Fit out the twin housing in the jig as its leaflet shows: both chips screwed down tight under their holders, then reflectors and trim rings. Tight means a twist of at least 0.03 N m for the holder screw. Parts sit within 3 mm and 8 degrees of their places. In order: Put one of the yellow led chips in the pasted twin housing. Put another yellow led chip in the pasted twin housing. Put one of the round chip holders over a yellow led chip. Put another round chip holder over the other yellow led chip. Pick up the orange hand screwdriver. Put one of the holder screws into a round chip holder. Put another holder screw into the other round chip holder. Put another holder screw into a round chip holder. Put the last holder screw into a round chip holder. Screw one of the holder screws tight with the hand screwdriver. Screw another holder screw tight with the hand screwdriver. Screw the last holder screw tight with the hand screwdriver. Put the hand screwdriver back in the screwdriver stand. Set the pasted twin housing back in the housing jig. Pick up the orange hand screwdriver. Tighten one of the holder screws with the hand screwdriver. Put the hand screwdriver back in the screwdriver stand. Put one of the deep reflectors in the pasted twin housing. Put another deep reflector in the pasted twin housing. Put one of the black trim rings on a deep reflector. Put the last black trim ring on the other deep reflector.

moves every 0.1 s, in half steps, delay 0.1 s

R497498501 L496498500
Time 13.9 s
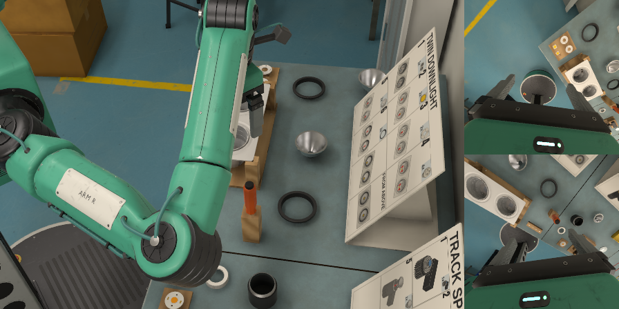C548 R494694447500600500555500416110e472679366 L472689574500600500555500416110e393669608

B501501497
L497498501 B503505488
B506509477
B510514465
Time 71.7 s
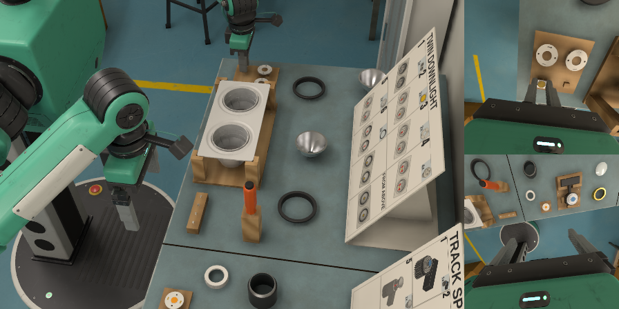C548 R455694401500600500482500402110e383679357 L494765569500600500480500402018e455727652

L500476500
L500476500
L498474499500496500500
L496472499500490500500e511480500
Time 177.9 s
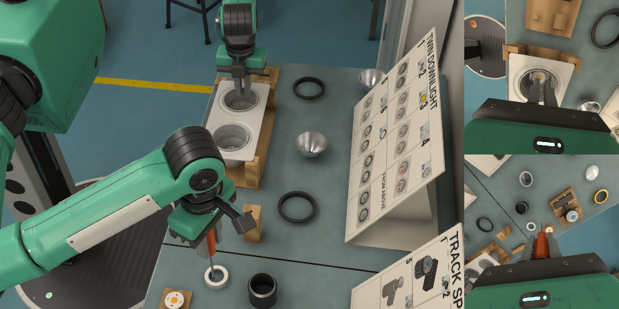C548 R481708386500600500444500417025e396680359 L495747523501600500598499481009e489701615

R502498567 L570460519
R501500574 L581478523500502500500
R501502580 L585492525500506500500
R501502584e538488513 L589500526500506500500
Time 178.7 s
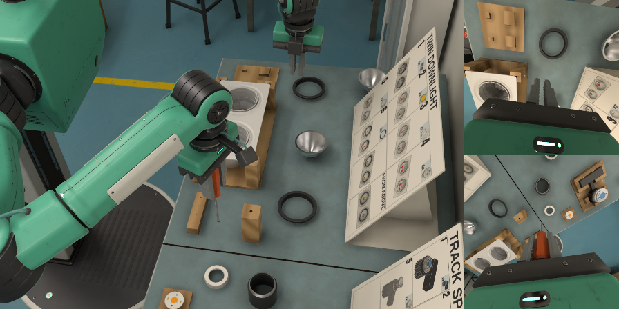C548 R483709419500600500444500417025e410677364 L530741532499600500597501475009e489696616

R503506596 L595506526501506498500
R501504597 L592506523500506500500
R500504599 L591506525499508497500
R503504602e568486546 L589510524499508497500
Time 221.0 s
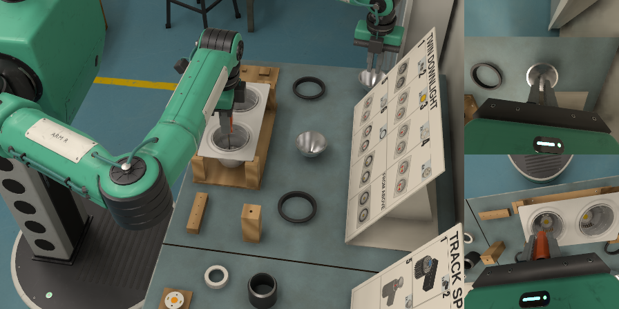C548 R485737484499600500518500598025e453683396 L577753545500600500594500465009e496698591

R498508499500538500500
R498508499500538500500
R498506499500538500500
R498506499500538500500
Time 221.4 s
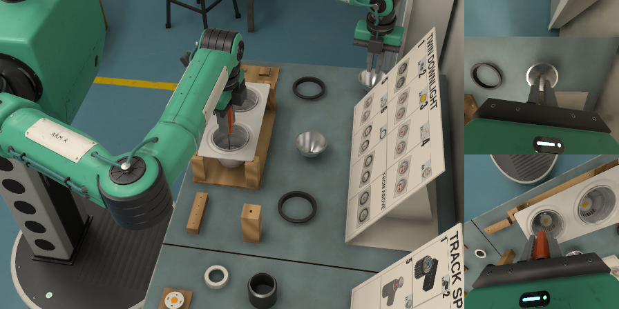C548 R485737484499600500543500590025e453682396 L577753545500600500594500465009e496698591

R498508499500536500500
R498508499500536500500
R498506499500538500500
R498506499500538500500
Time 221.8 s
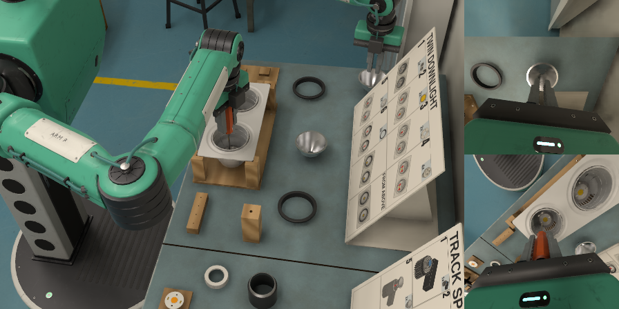C548 R485737483499600501566500575025e453682396 L577753545500600500594500465009e496698591

R498508499500538500500
R498508499500538500500
R497506501498538499500
R497502501498526499500
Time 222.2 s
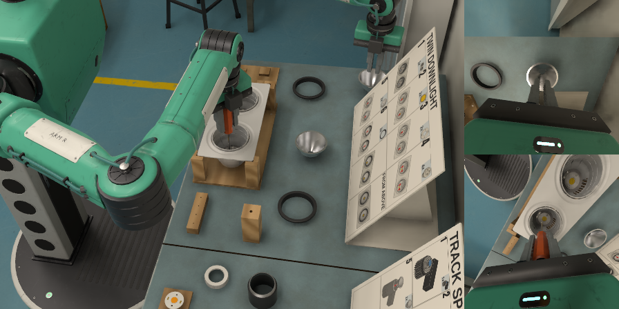C548 R486737483499600501584500554025e453682396 L577753545500600500594500465009e496698591

R498496499500508500500
R496496499500496500500
R494496498501492498500
R496496500501492498500
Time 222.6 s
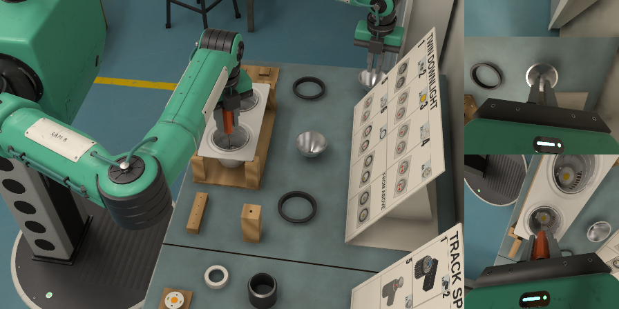C548 R486737483499600501589500546025e453681396 L578753545500600500594500465009e496698591

hold
R497494501
R498494499
R498494499
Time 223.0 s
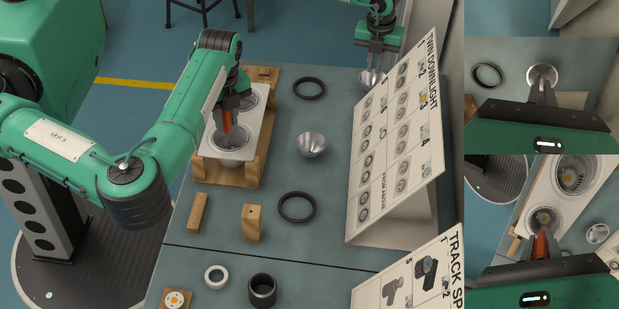C548 R485736483500600501587499549025e453681396 L577753545500600500594500465009e496698591

hold
hold
hold
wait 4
R497498501500480500500
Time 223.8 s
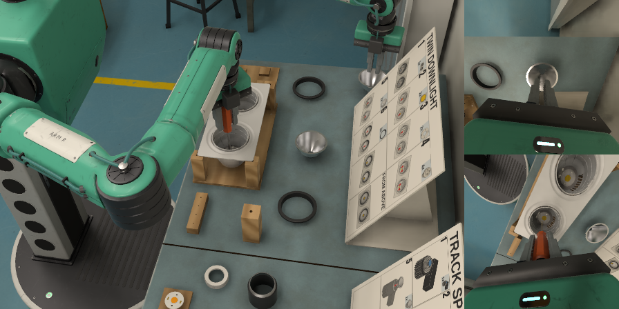C548 R485735483500600501587499549025e453681396 L577753545500600500594500465009e496698591

R498498499500446500500
R498498499500422500500
R498498499500416500500
R497498503498412499500
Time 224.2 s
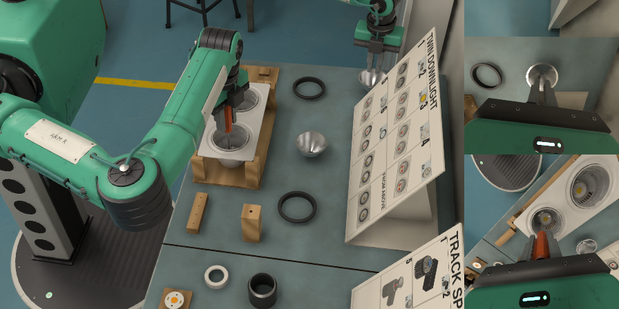C548 R485735483499600501560500580025e453682396 L577753545500600500594500465009e496698591

R497498501498414499500
R498500499500412500500
R498500499500412500500
R498498499500414500500e501502503
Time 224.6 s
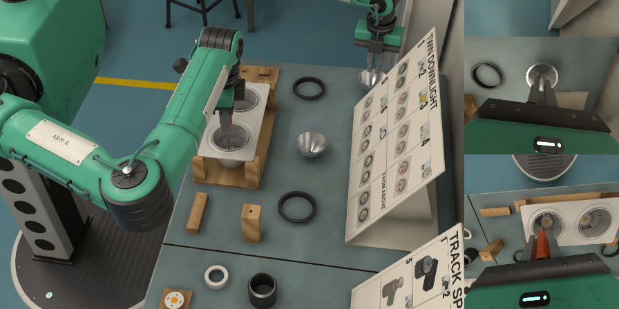C548 R485736483499600500501500600025e453684396 L577753545500600500594500465009e496698591

R497498501500412500500
R497496501500414500500
R498496499500412500500
R498498499500414500500
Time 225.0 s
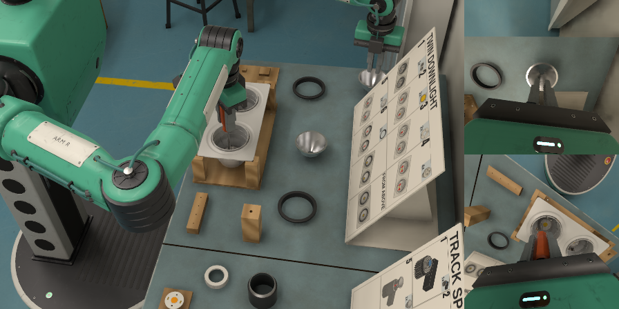C548 R485735483499600499441500581025e454685397 L578753545500600500594500465009e496698591

R498500499500414500500e502504501
R497500501500414500500
R497498501500412500500
R498500499500412500500
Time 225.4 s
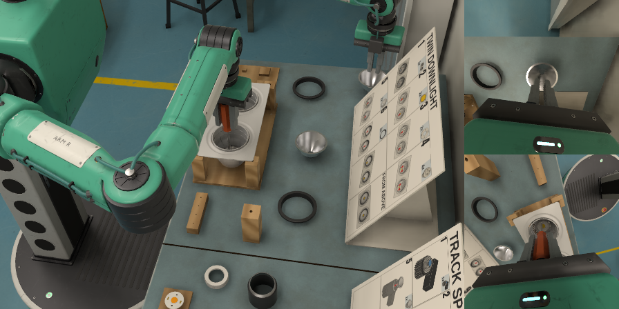C548 R485735483500600499404500530025e454685397 L577753545500600500594500465009e496698591

R500498500500412500500
R500498500500414500500
R498496499500414500500
R498498499500430500500e500500500
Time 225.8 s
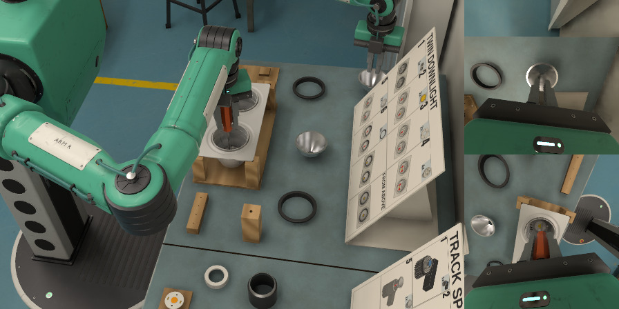C548 R486735483501600499406500466025e454687397 L577753545500600500594500465009e496698591

R498498499500466500500
hold
hold
hold
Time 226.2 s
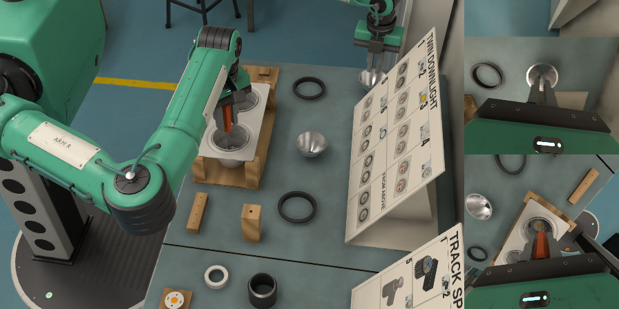C548 R486735483501600499416500445025e454687397 L577753545500600500594500465009e496698591

hold
R497500501
R497502501
R497504501
R498504499
R498504499
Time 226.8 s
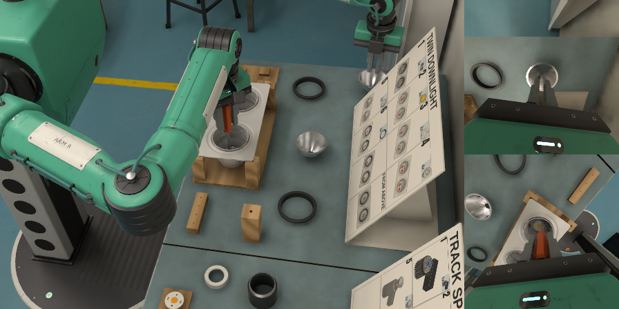C548 R486736483501600499416500446025e454687397 L577753545500600500594500465009e496698591

hold
R497502501
R497504501
hold
hold
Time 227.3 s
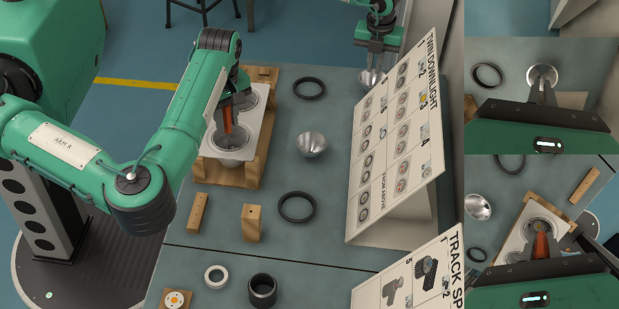C548 R486737483501600499416500446025e454687397 L577753545500600500594500465009e496697591

hold
R498502499
hold
R498504499
R497506501
hold
R497506501500512500500
R497506501500532500500
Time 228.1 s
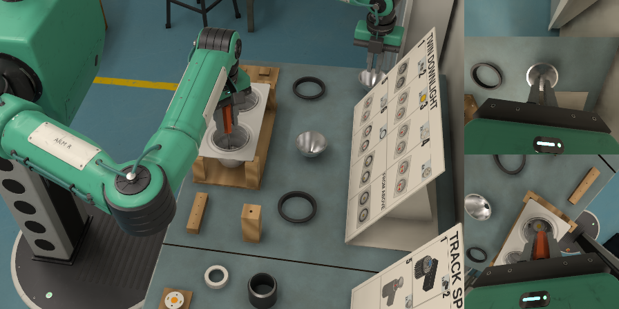C548 R486737483501600499416500446025e454688397 L577753545500600500594500465009e496698591

R498506499500548500500
R499506497502554501500
R499506497502556501500
R498506499500556500500
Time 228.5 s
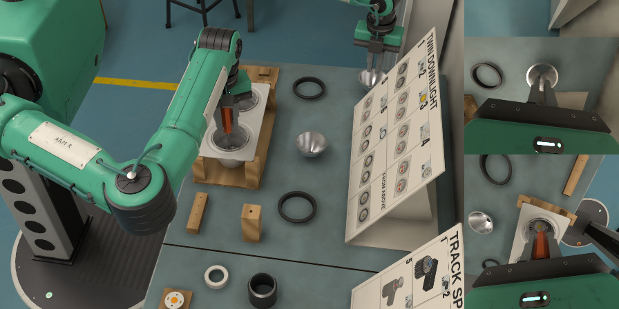C548 R486737483500600498404500473025e454688397 L577753545500600500594500465009e496698591

R498506499500556500500
R498506499500556500500
R498506499500556500500
R497506501498556499500
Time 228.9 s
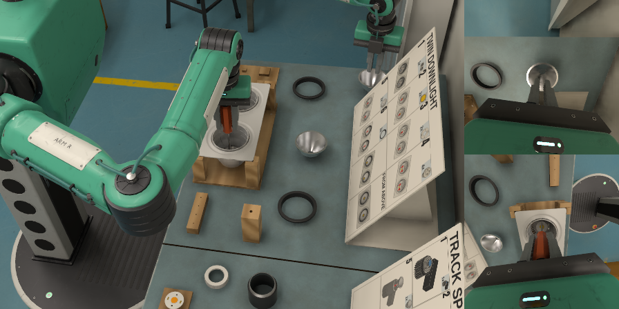C548 R486737483499600499401500513025e454688397 L577753545500600500594500465009e496698591

R496508500499554497500
R496506499501556498500
R499506497502556501500
R498506499500556500500
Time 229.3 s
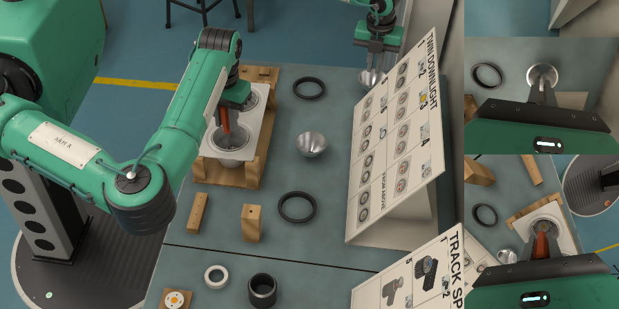C548 R485737483500600499414501550025e454687397 L577753545500600500594500465009e496698591

R498506499500556500500
R498506499500556500500
R498506499500556500500
R497508501498556499500
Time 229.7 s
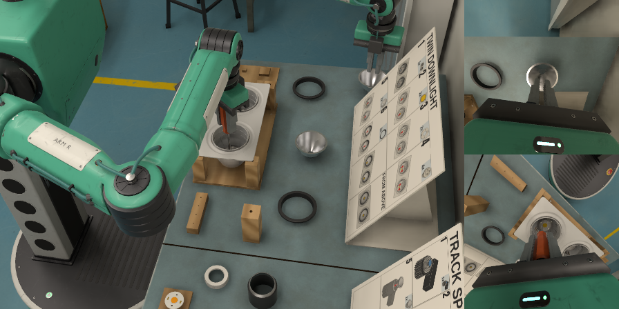C548 R485737483499600500440500580025e454688396 L577753545500600500594500465009e496698591

R497506501498554499500
R498506499500556500500
R498506499500556500500
R498506499500556500500
